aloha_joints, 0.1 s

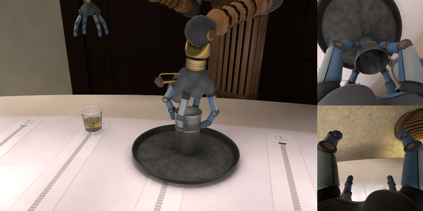R joints -13 101 84 88 80 96 13, 660 -573 1321, 0 0 -100, 0 100 0, 195, tips 0 -110 179, 109 0 179, 0 109 179, -109 0 179. L joints 36 96 -121 42 126 -77 112, 859 462 1115, -6 -15 -99, 39 -91 12, 78, tips 0 50 179, 49 1 178, 0 -47 178, -48 1 179. Torso joints 493. Camera 1405 945 1442, -61 -71 -36, -76 66 -1
[0.626, 1.669, -2.109, 0.739, 2.204, -1.346, 1.952, 0.40, 0.000, 0.050, 0.179, 0.049, 0.001, 0.178, 0.000, -0.047, 0.178, -0.048, 0.001, 0.179, -0.222, 1.760, 1.474, 1.543, 1.388, 1.670, 0.232, 1.00, 0.000, -0.110, 0.179, 0.109, 0.000, 0.179, 0.000, 0.109, 0.179, -0.109, 0.000, 0.179, 0.493]

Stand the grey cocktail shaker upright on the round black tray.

[0.626, 1.670, -2.108, 0.741, 2.205, -1.347, 1.952, 0.40, 0.000, 0.050, 0.179, 0.049, 0.001, 0.178, 0.000, -0.048, 0.178, -0.049, 0.001, 0.179, -0.222, 1.759, 1.475, 1.542, 1.388, 1.669, 0.233, 1.00, 0.000, -0.110, 0.179, 0.109, 0.000, 0.179, 0.000, 0.109, 0.179, -0.109, 0.000, 0.179, 0.493]
